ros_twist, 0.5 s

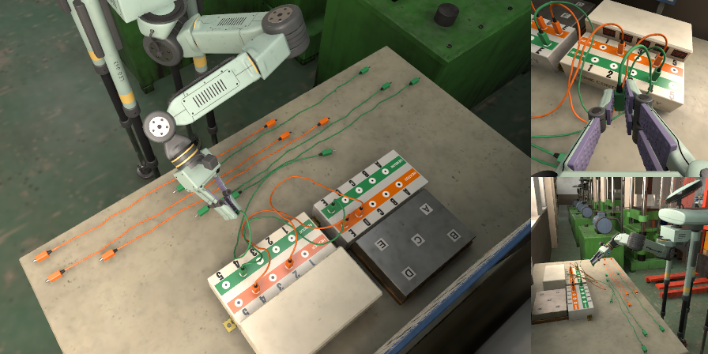R 722 -139 138, 77 19 -61, 31 -94 11, 13. Base. Camera 1114 -344 1009, -41 32 -86, 60 80 1

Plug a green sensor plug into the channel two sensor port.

twist: {linear: {x: 0.079, y: 0.062, z: -0.007}, angular: {x: 0.24, y: -0.51, z: -0.38}}
gripper: {position: 0.000}
cmd_vel: {linear: {x: 0.000, y: 0.000}, angular: {z: 0.000}}
